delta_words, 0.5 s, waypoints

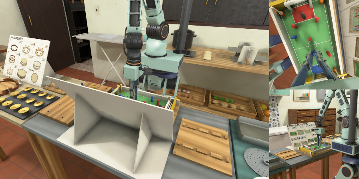R 1 416 629, 0 100 0, -43 0 -90, 12. Base. Camera 1296, 1 50 86, 100 -1 0

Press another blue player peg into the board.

R down 3 away 1 tipaway 0 close 12 B500500500
